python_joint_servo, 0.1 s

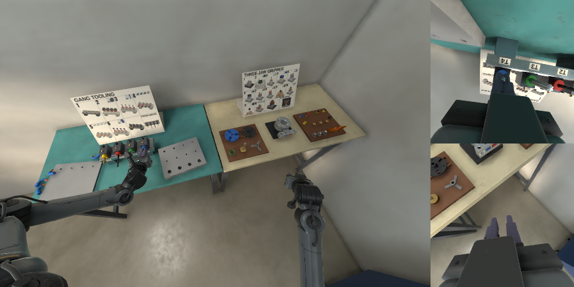R joints -3 12 -3 112 -2 -71 10, 530 -295 983, 60 -11 -79, -4 -99 11, 20. L joints 19 69 -76 101 49 -48 -107, 480 500 954, 80 44 -41, -49 87 -1, 5. Torso joints 559. Base. Head 15 60. Camera 224 17 1675, 49 13 -86, 26 -97 0
right.servo_j([-0.051, 0.204, -0.055, 1.949, -0.029, -1.246, 0.167])
right.gripper.move(0.020)
left.servo_j([0.330, 1.198, -1.334, 1.755, 0.851, -0.833, -1.864])
left.gripper.move(0.005)
torso.move(0.559)
base.move(0.000, 0.000, 0.000)
head.move(0.260, 1.039)

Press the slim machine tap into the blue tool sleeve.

right.servo_j([-0.047, 0.205, -0.058, 1.947, -0.027, -1.247, 0.167])
left.servo_j([0.333, 1.198, -1.331, 1.743, 0.843, -0.821, -1.857])
left.gripper.move(0.000)
